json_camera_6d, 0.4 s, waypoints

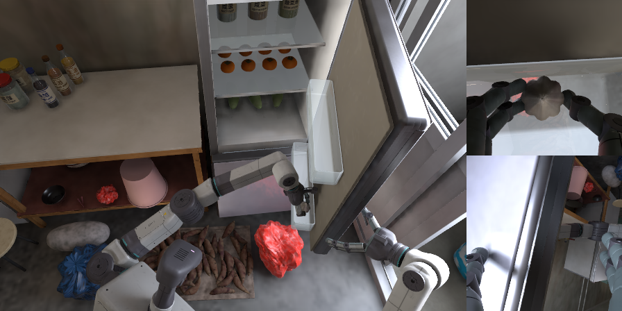R 343 210 910, -60 -33 72, -65 73 -20, 126, tips 0 -75 145, 12 74 147, -12 74 147. L 285 208 1199, 43 60 67, -22 79 -57, 36, tips 0 27 145, 12 -28 147, -12 -25 146. Camera 1167, 0 -58 -81
{"right": {"position": [0.343, 0.210, 0.910], "rotation": [0.464, 0.593, 0.659, -0.649, 0.733, -0.202], "gripper": 0.126, "thumb": [0.000, -0.075, 0.145], "index": [0.012, 0.074, 0.147], "middle": [-0.012, 0.074, 0.147]}, "left": {"position": [0.285, 0.208, 1.199], "rotation": [0.873, -0.097, -0.478, -0.222, 0.793, -0.567], "gripper": 0.036, "thumb": [0.000, 0.027, 0.145], "index": [0.012, -0.028, 0.147], "middle": [-0.012, -0.025, 0.146]}}

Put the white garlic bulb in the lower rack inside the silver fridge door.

{"right": {"position": [0.343, 0.211, 0.909], "rotation": [0.464, 0.592, 0.659, -0.650, 0.733, -0.202], "gripper": 0.126, "thumb": [0.000, -0.075, 0.146], "index": [0.012, 0.074, 0.147], "middle": [-0.012, 0.074, 0.147]}, "left": {"position": [0.285, 0.207, 1.198], "rotation": [0.873, -0.097, -0.479, -0.223, 0.793, -0.567], "gripper": 0.042, "thumb": [0.000, 0.030, 0.145], "index": [0.012, -0.031, 0.147], "middle": [-0.012, -0.028, 0.146]}}
